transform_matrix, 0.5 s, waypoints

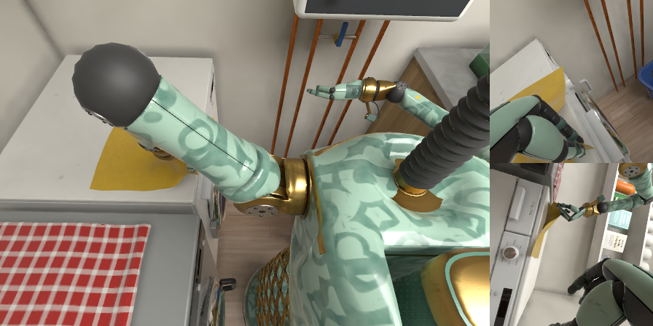R 467 9 950, 64 64 -42, -52 77 38, 28, tips 13 11 104, 13 68 106, 5 37 62. L 229 339 906, -21 -17 -96, -97 -10 23, 0, tips 10 -34 105, 14 -42 105, 5 -38 53. Camera -115 217 1439, 56 -1 -83, 1 -100 2
right matrix: -0.565 -0.516 0.644 0.467 0.026 0.769 0.639 0.009 -0.824 0.378 -0.421 0.950; gripper: 0.028; thumb: 0.013 0.011 0.104; index: 0.013 0.068 0.106; middle: 0.005 0.037 0.062
left matrix: 0.139 -0.969 -0.207 0.229 -0.979 -0.103 -0.174 0.339 0.147 0.226 -0.963 0.906; gripper: 0.000; thumb: 0.010 -0.034 0.105; index: 0.014 -0.042 0.105; middle: 0.005 -0.038 0.053

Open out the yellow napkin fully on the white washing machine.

right matrix: -0.566 -0.515 0.644 0.469 0.027 0.769 0.639 0.008 -0.824 0.379 -0.421 0.949; gripper: 0.029; index: 0.013 0.068 0.105; middle: 0.005 0.037 0.061
left matrix: 0.237 -0.919 -0.315 0.234 -0.968 -0.194 -0.160 0.325 0.085 0.343 -0.935 0.879; thumb: 0.015 -0.052 0.098; index: 0.017 -0.027 0.099
